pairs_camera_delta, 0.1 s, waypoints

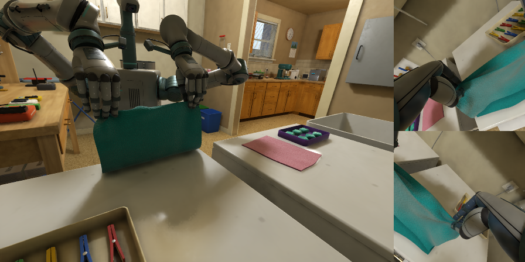R -192 -42 393, -6 93 36, 64 31 -71, 0, tips 17 36 123, 22 53 121, 4 48 123, -12 48 120, -28 50 106. L -27 -83 517, -5 93 36, -60 -32 74, 3, tips 16 -46 118, 18 -65 123, 5 -62 125, -13 -57 120, -27 -57 107. Camera 284, 5 -93 -35

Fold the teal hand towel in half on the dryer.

R: position x=+0 y=+1 z=+0 rotation rx=+0.4 ry=-0.5 rz=-0.4 thumb thumb_x=+5 thumb_y=+43 thumb_z=-27 index index_x=-4 index_y=-25 index_z=-12 middle middle_x=+1 middle_y=-12 middle_z=-7 ring ring_x=+0 ring_y=+1 ring_z=+0 | L: position x=+0 y=-3 z=+0 rotation rx=+0.0 ry=+0.3 rz=+0.1 grip=-3 thumb thumb_x=+5 thumb_y=-28 thumb_z=-19 index index_x=+2 index_y=+24 index_z=-8 middle middle_x=+0 middle_y=+17 middle_z=-7 ring ring_x=+0 ring_y=+0 ring_z=+0 little little_x=+0 little_y=+0 little_z=+0
